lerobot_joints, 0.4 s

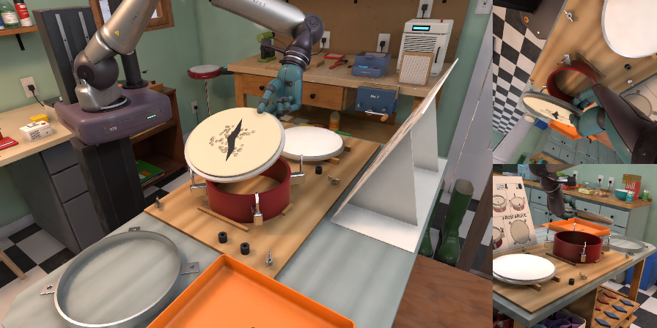R joints -36 48 2 66 -38 89 -53, 542 170 208, 17 -97 -18, -3 17 -98, 0, tips 16 44 120, 26 55 123, 6 57 123, -10 43 56, -22 42 51. Torso joints 754. Base. Camera 1024 -319 469, -64 58 -50, 69 72 -5
{"j1.pos": -36.2, "j2.pos": 48.4, "j3.pos": 1.8, "j4.pos": 65.8, "j5.pos": -38.3, "j6.pos": 89.4, "j7.pos": -53.5, "grip.pos": 0, "thumb_x.pos": 15.5, "thumb_y.pos": 43.8, "thumb_z.pos": 120.3, "index_x.pos": 26.4, "index_y.pos": 55.3, "index_z.pos": 123.3, "middle_x.pos": 6.2, "middle_y.pos": 56.9, "middle_z.pos": 123.2, "ring_x.pos": -10.0, "ring_y.pos": 43.3, "ring_z.pos": 55.6, "little_x.pos": -21.8, "little_y.pos": 41.7, "little_z.pos": 50.6, "t1.pos": 754.1, "forward.pos": 0.0, "left.pos": 0.0, "turn_left.pos": 0.0}

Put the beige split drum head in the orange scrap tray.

{"j1.pos": -35.9, "j2.pos": 48.3, "j3.pos": 1.7, "j4.pos": 66.0, "j5.pos": -38.3, "j6.pos": 89.2, "j7.pos": -53.7, "grip.pos": 0, "thumb_x.pos": 21.1, "thumb_y.pos": 77.8, "thumb_z.pos": 97.7, "index_x.pos": 20.3, "index_y.pos": 38.3, "index_z.pos": 114.9, "middle_x.pos": 5.4, "middle_y.pos": 40.5, "middle_z.pos": 114.3, "ring_x.pos": -10.1, "ring_y.pos": 43.5, "ring_z.pos": 55.5, "little_x.pos": -21.3, "little_y.pos": 41.4, "little_z.pos": 50.9, "t1.pos": 754.1, "forward.pos": 21.5, "left.pos": -27.7, "turn_left.pos": 0.0}
